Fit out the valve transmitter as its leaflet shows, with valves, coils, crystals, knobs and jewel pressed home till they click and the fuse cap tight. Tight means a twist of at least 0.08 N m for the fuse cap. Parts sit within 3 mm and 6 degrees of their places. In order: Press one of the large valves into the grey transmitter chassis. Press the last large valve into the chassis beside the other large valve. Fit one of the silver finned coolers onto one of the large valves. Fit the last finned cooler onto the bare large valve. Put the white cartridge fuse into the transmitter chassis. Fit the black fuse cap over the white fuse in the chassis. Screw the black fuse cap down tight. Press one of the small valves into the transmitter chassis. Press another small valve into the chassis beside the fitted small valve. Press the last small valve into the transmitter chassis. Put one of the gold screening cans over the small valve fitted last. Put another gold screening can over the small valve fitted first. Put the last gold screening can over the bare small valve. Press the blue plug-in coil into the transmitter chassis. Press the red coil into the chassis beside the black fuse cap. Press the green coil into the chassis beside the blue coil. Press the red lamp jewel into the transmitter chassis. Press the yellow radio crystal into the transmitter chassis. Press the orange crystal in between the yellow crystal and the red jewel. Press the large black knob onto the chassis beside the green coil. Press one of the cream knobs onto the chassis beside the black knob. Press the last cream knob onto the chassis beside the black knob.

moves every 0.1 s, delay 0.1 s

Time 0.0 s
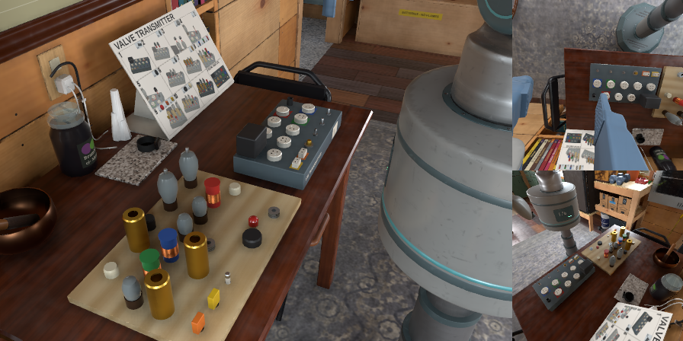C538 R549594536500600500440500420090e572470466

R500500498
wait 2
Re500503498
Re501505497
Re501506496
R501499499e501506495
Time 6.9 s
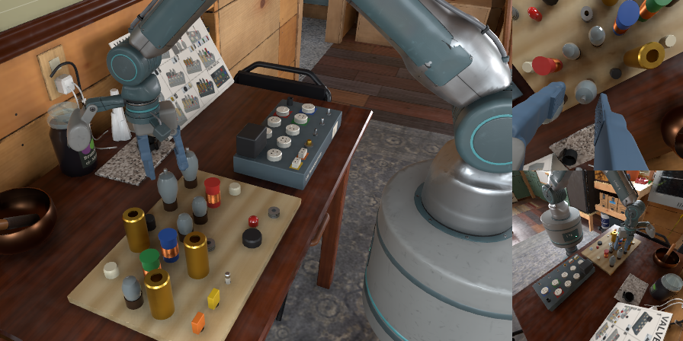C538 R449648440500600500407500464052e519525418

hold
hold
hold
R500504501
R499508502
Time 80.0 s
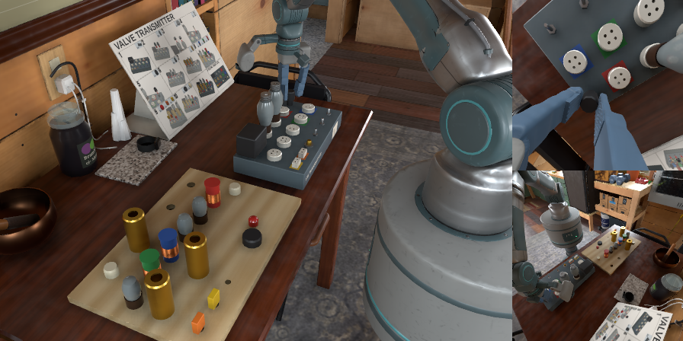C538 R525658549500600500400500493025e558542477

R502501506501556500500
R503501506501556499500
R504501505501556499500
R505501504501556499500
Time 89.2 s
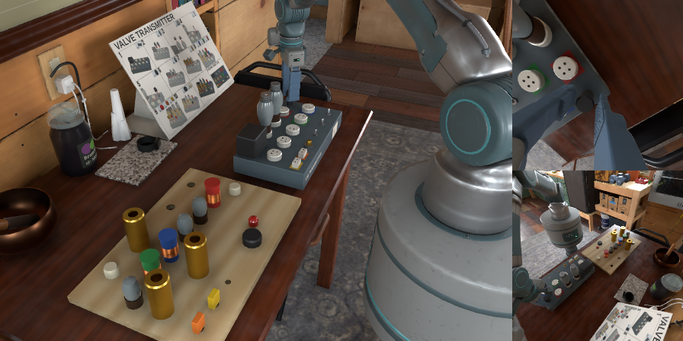C538 R526659553500600500449500586036e558544479

R494500493500444500500
R495499492500444500500
R496499491500443501500
R497500491500443500500
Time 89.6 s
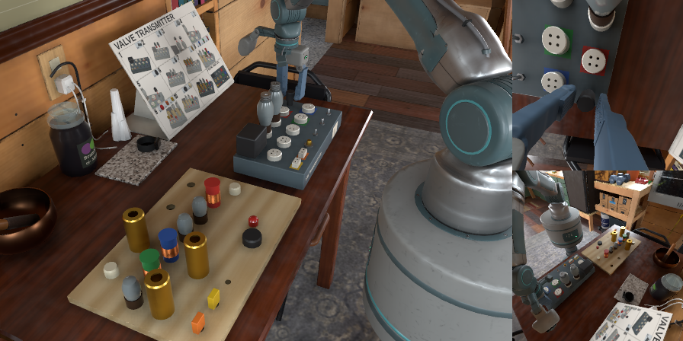C538 R524659551500600501405500532036e557543478

R499501491500444500500
R501501491499444500500
R504500492499444500500
R505500492499448500500
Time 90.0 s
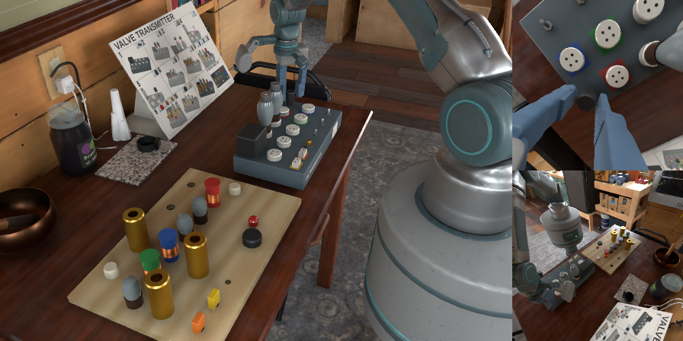C538 R524659548500600500412500453036e557541476

R503499494500467500500
R501500496500487500500
hold
hold
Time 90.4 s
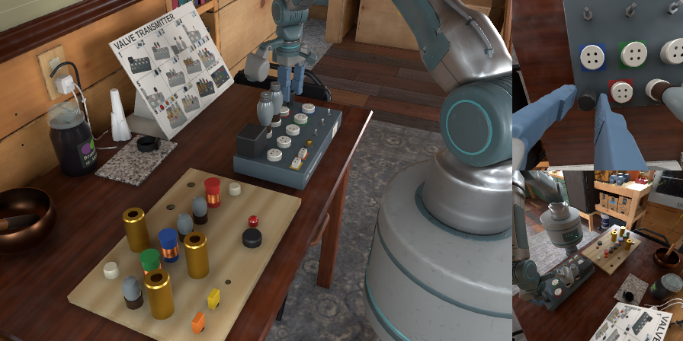C538 R525659546500600500429500429036e557540476

R502501500
R504501502500500500464
hold
hold
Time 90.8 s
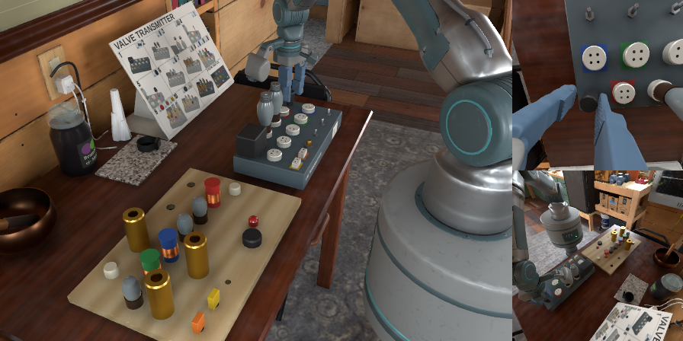C538 R526659547500600500429500429035e558540476

hold
hold
hold
R501500499500504499500
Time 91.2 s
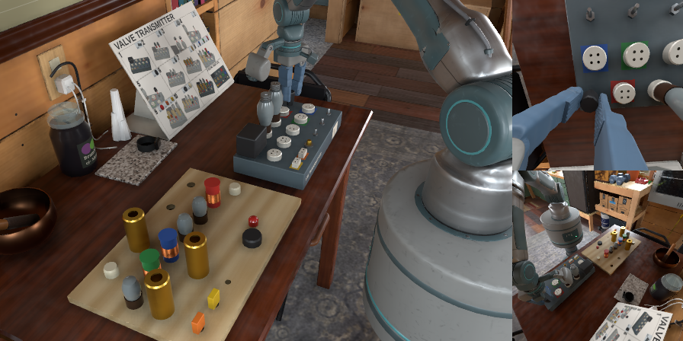C538 R526659547500600500429499429026e558540476

R500501501500523499500
R499501503501543499500
R499501505501554500500
R499501505501557500500
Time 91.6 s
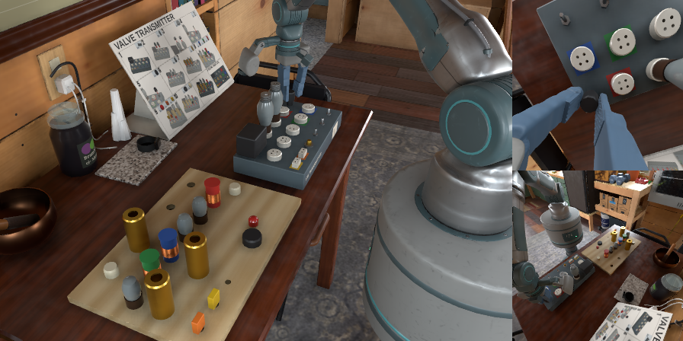C538 R525659549500600499404500472025e558542477

R501500505501557499500
R502500505501556499500
R503500505501556499500
R504500504501556499500
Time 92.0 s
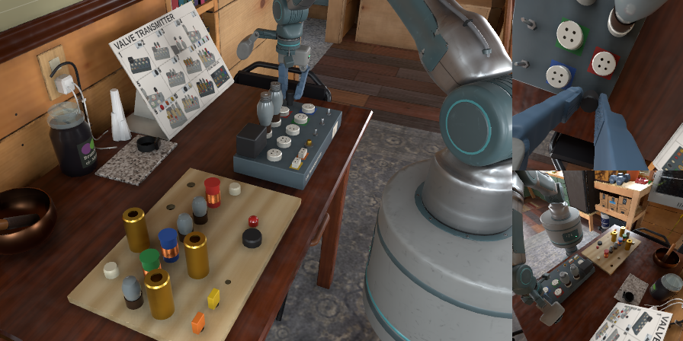C538 R526659551500600500414500551025e558543478

R505500503500556499500
R506500502500556499500
R506500501500557499500
R507500499500557499500
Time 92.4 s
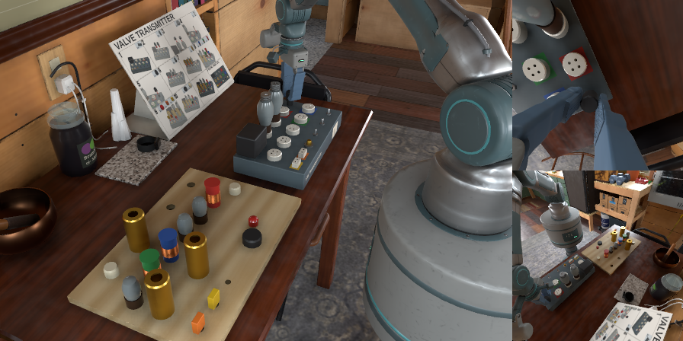C538 R528659552500600500478500598025e559543479

R506500498500556499500
R506499497500556499500
R505500496499557499500
R505500495499553499500
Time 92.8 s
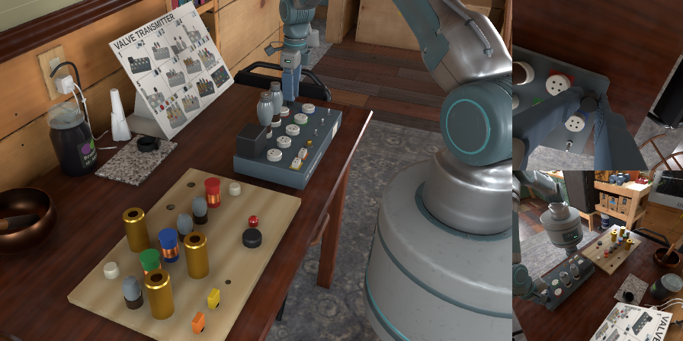C538 R530659552500600500556500583025e560542478

R503500496500534499500
hold
R501500499499502500500
hold
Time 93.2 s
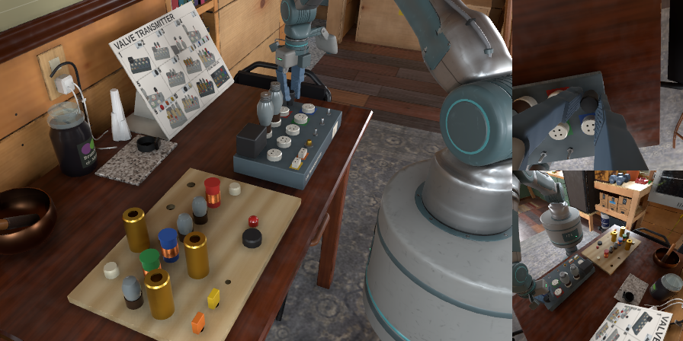C538 R531659551500600500578500563025e561541478

hold
hold
R501501500500500500514
R501501500500500500510
hold
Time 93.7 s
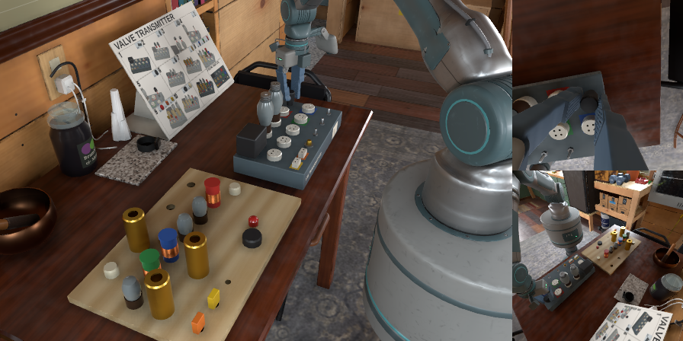C538 R531659551500600500578500562040e561542478

hold
hold
R501499499
R502499501500496500500
R499499503500477500500
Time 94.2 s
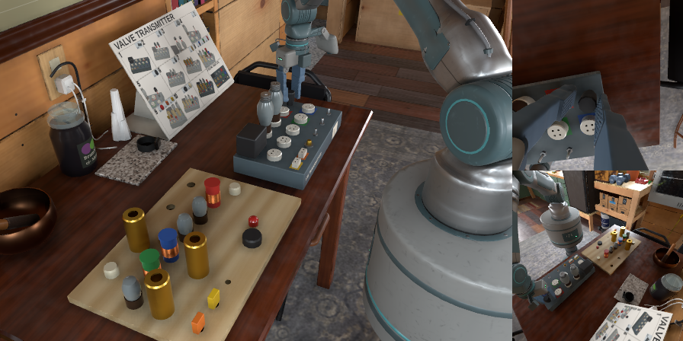C538 R531659552500600499577500564036e561542479

R495500503500456500500
R492500503500445500500
R492501502500444500500
R492500501500444501500
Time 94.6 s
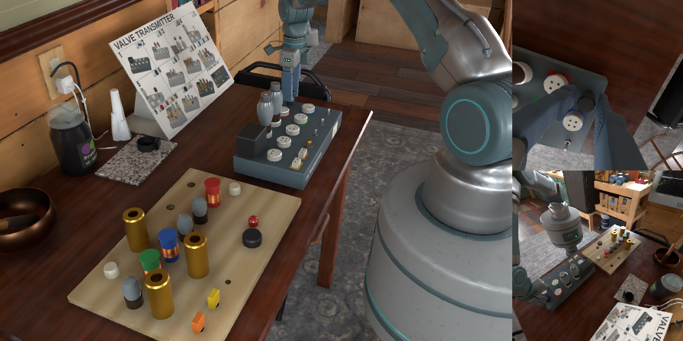C538 R529659553501600499518501598036e559544479

R492500499500443501500
R492500497501443501500
R493500496501444501500
R494499494500444500500
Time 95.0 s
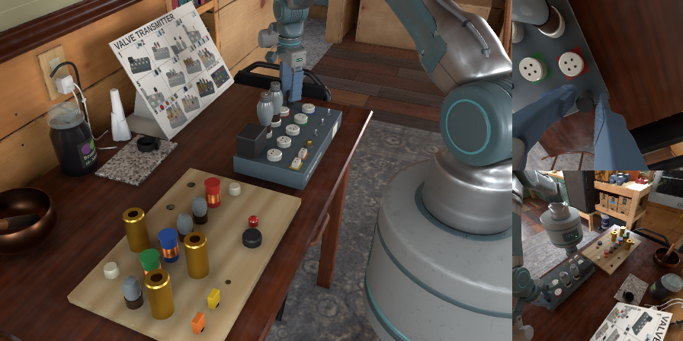C538 R525659553500600500441500581036e558544479

R495499492500444500500
R496500491500444500500
R498500490500444500500
R500500490499444500500
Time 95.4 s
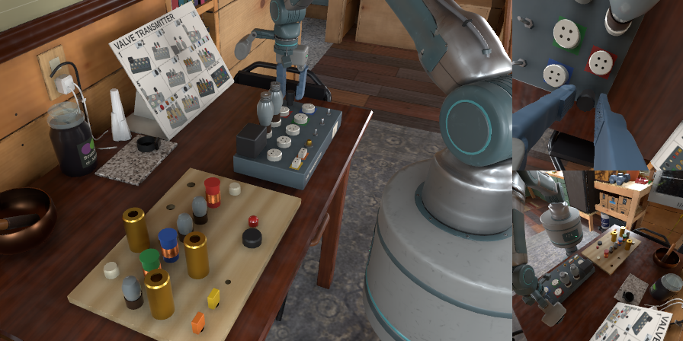C538 R524659550501600501401500513036e557542477

R502500490499444500500
R503500491499444500500
R504500490499447500500
R503500493500466500500
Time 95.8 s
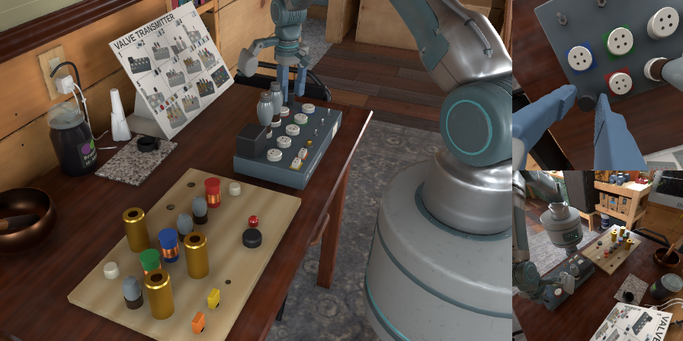C538 R525659547500600500421500438036e557540476

R502501496500487500500
hold
hold
R502500501
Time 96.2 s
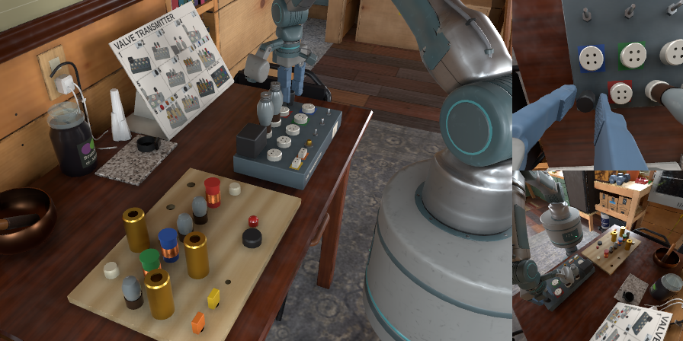C538 R525659546500600500429500429036e557539476

R503500503500501500464
R503500503
R501500501500500500500
R501500500
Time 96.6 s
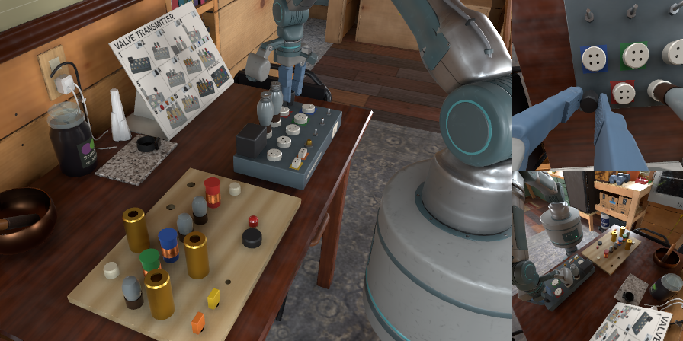C538 R526659547500600500429500430025e558540476

R500500500500504500500
R499501502501522500500
R498501504501543500500
R498501506501554500500
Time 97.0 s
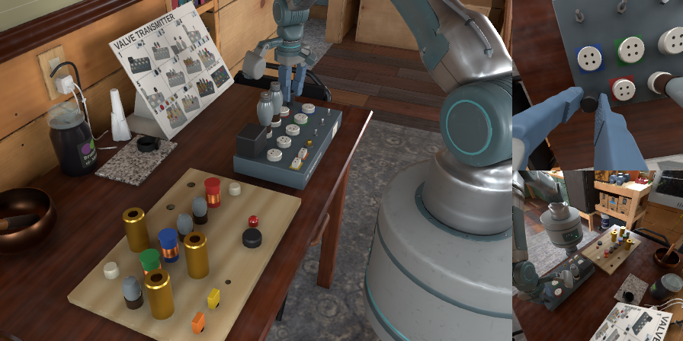C538 R525659548500600499411500454025e558541477

R499501507501557500500
R501500507501557500500
R502500507501556499500
R503500506501556499500
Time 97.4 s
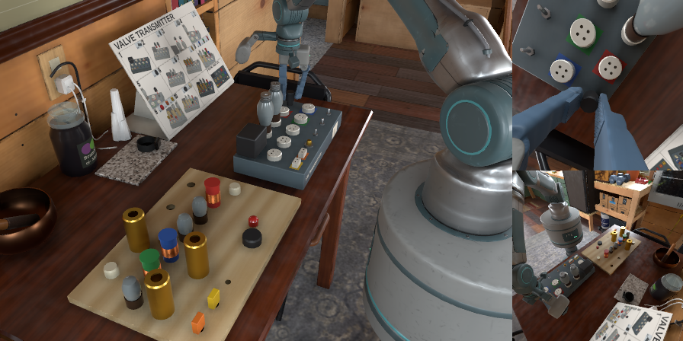C538 R525659550500600499405500533025e558543478

R503500506501557499500
R504500505501557499500
R505500504501557499500
R506500503501557499500
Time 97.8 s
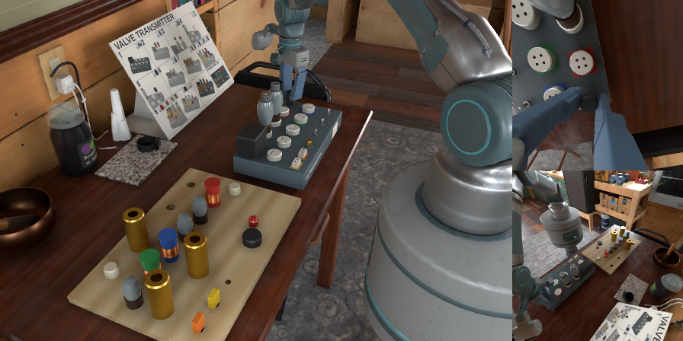C538 R527659552500600500459500591025e559544479

R506501502500557499500
R506501500500557499500
R506501499500557499500
R505501498500557499500
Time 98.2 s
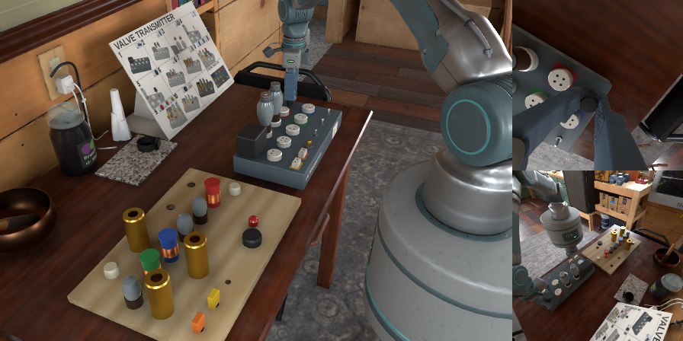C538 R529659552500600499538501593025e560543479

R504501497500553499500
R502501498500535499500
hold
hold
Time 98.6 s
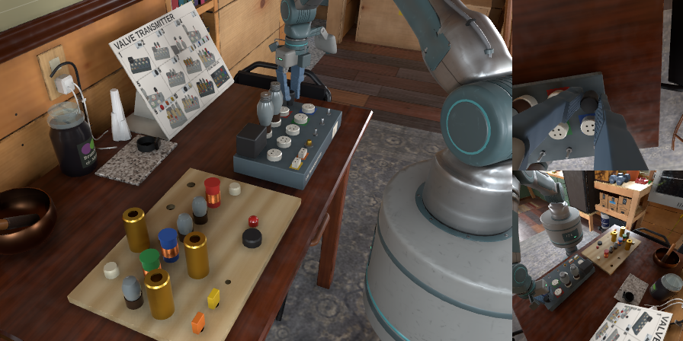C538 R531659551500600499578501563025e560542479

hold
R500500501
R500500501500500500514
R500500501500500500511
hold
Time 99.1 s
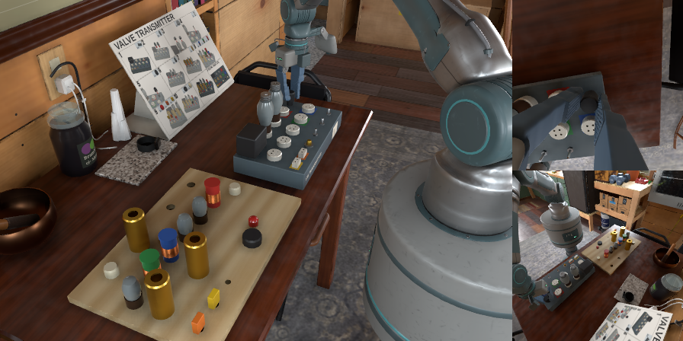C538 R531659552500600499578501563039e560542479

hold
hold
R502500499501501500500
R504500501501497500500
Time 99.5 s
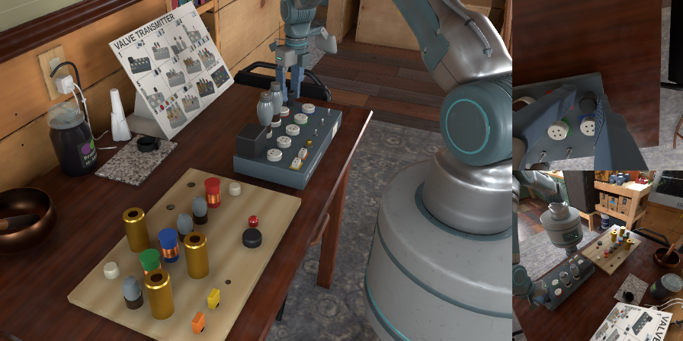C538 R531659552500600499578500563036e560542479

R501500503501478500500
R496500503500457500500
R493500502500445500500
R492500501500443500500
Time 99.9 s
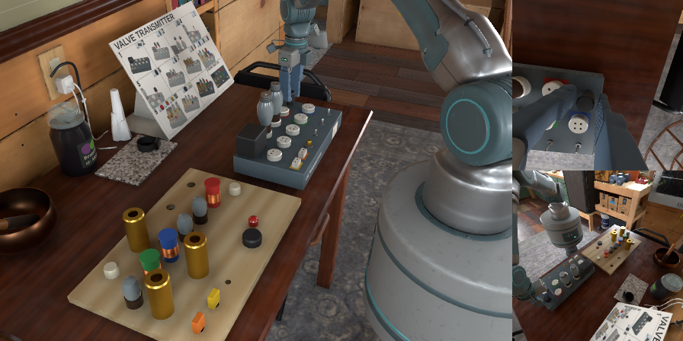C538 R530659553501600499538500593036e560544479

R492500500500443501500
R491500498500444501500
R492500497500444501500
R492500496501444501500
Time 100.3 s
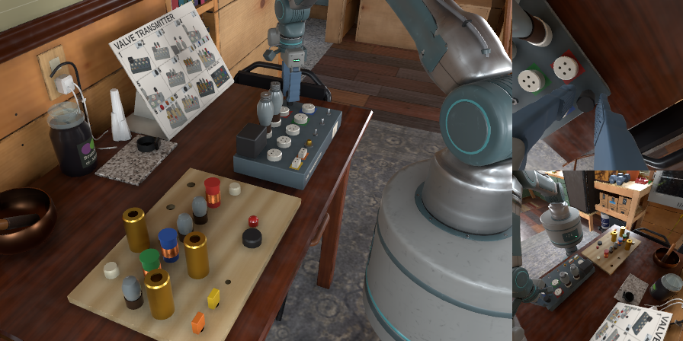C538 R526659553501600500459501591036e558545479

R494500494501443500500
R495500492500443500500
R497500491500444500500
R499500491500444500500
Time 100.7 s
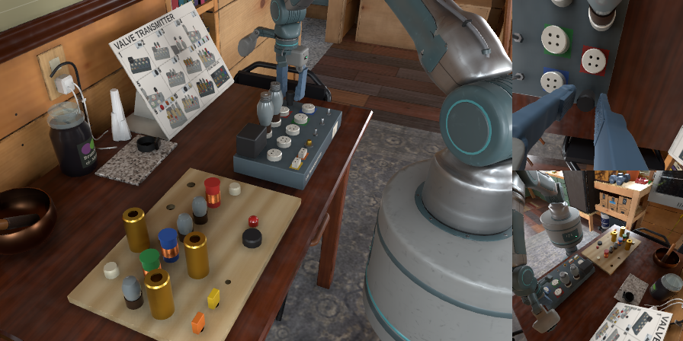C538 R524659551501600500405500532036e557543478

R500500491499444500500
R501500490499444500500
R503500491499444500500
R504499491500448500500
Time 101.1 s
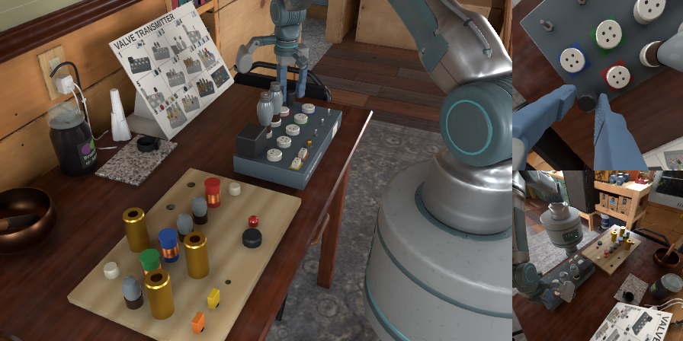C538 R524659547500600500411500454036e557541476

R503499494500466500500
hold
hold
hold
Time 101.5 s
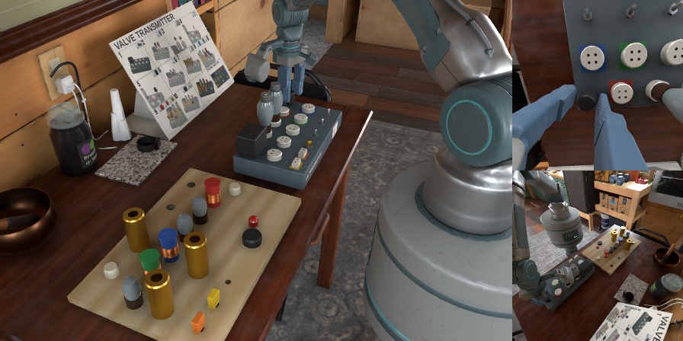C538 R525659546500600500429500429036e557539476

R502501501
R503502502499500500464
hold
hold
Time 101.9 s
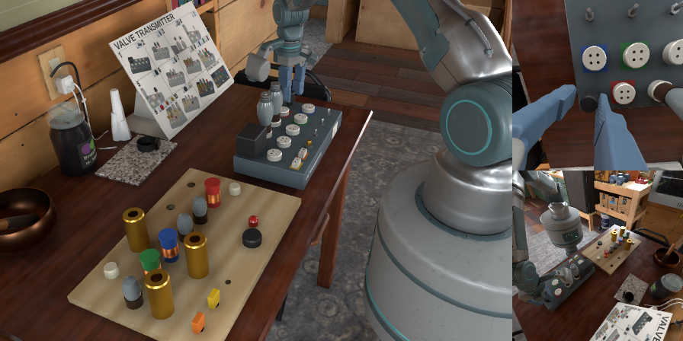C538 R526659547500600499429499429026e558541477

hold
R501500499501504500500
R499501501501525500500
R498501504501547500500
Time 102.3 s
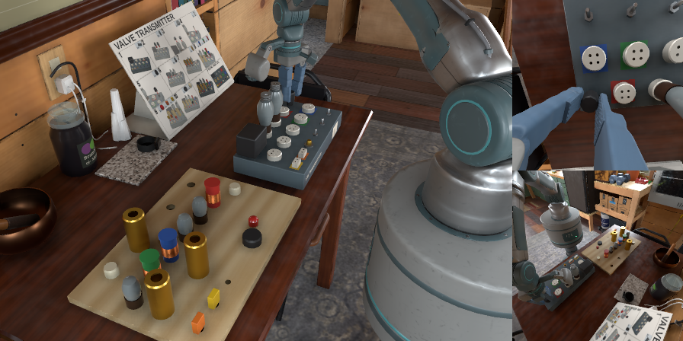C538 R526659547500600500420500439025e558541477

R499502505500559500500
R500502505501561500500
R501502505501561500500
R502501505501561500500
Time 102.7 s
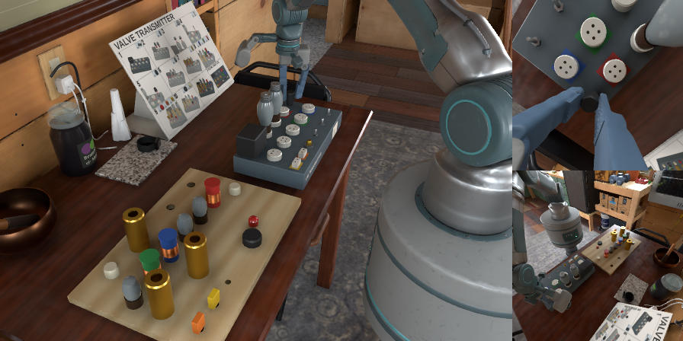C538 R525659550500600499402500520024e558543478

R503501504501562500500
R504501504501562499500
R505501502501561499500
R505501501501561499500
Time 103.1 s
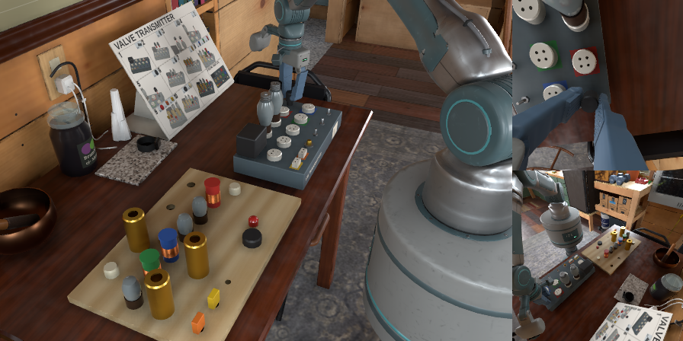C538 R527659552500600500454500589024e559544479

R505501500500561499500
R505501500500561499500
R505501499500561499500
R504501498500558499500
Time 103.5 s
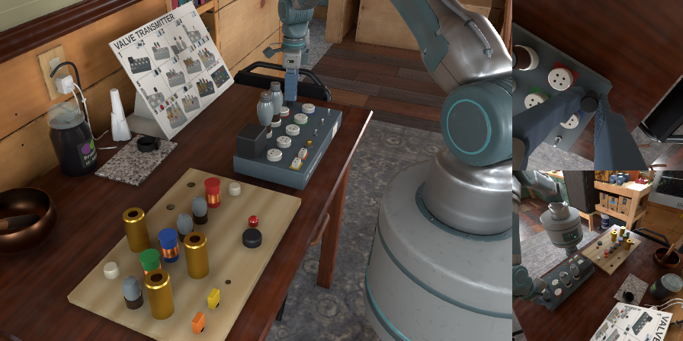C538 R529659552500600499537501593026e560543479

R503500498500539499500
hold
hold
R501500498
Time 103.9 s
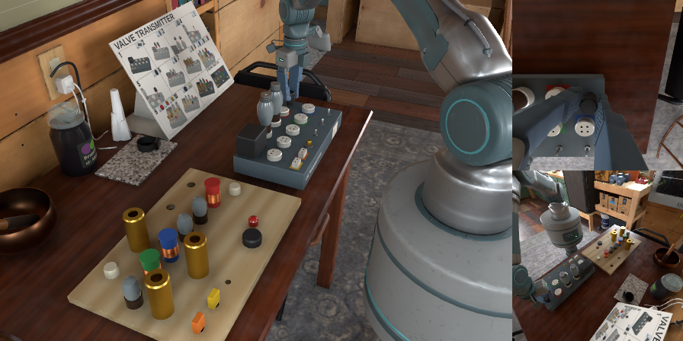C538 R530660552500600499566500575025e560543479

hold
R500500500
R500500501500500500515
R500500501500500500511
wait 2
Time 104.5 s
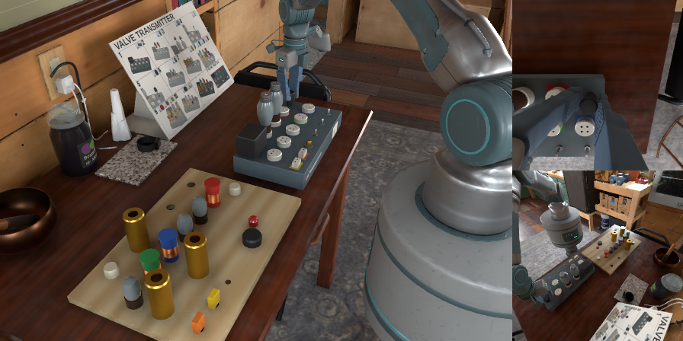C538 R530659552500600499566500575035e560543479

hold
R500499500
R501496501
R501483500
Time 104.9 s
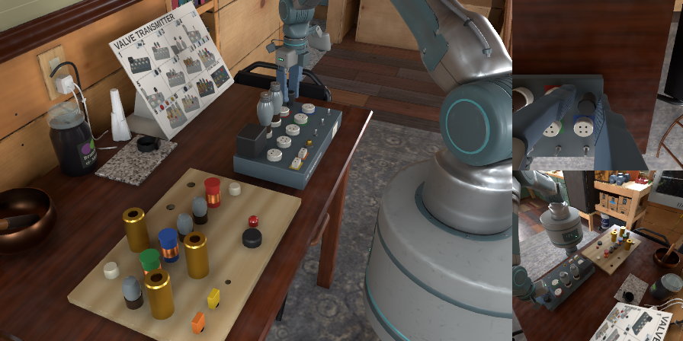C538 R530659553500600499566500575037e560543479

R501467498
R501451496
R501443495
R495441486500496500500
